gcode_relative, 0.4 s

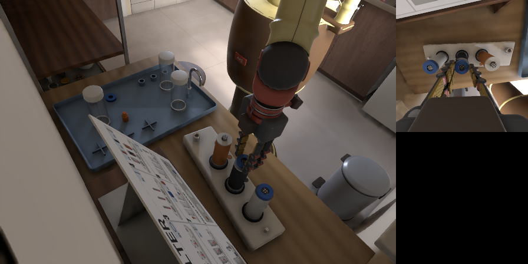R 525 377 184, 0 0 -100, -12 -99 0, 38. Base. Camera 873 583 720, -42 -48 -77, -81 58 8

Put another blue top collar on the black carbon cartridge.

G91 G1 X2.9 Y1.0 Z-0.7 A0.0 B0.0 C0.0 S28.1
